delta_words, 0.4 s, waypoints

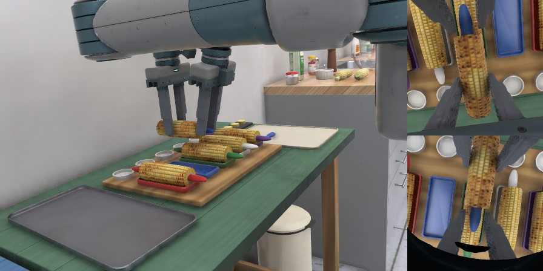R -15 214 900, -21 97 15, 57 0 82, 33. L -96 219 958, 0 100 0, -57 0 -82, 44. Base. Camera 321, -3 25 97, 99 10 0

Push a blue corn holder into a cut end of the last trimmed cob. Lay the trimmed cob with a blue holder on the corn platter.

R right 14 up 3 near 8 cw 1 close 1 L up 1 tipaway 0 close 10 B500500500
